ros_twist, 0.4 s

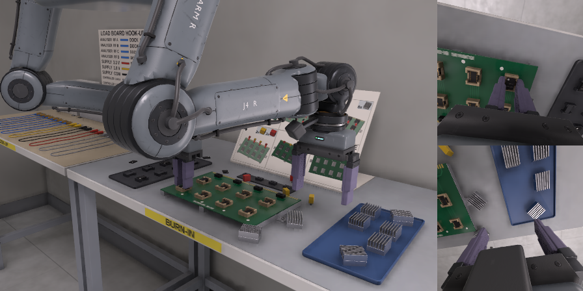R 247 -304 123, 0 0 -100, 0 -100 0, 94. L 243 87 38, 0 0 -100, -1 100 0, 22. Base. Camera -408 -631 403, 71 65 -26, 68 -74 1

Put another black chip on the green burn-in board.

right_twist: {linear: {x: 0.000, y: 0.000, z: 0.000}, angular: {x: 0.00, y: 0.00, z: 0.00}}
right_gripper: {position: 0.094}
left_twist: {linear: {x: 0.000, y: 0.000, z: 0.007}, angular: {x: 0.00, y: 0.00, z: 0.00}}
left_gripper: {position: 0.028}
cmd_vel: {linear: {x: 0.000, y: 0.000}, angular: {z: 0.000}}
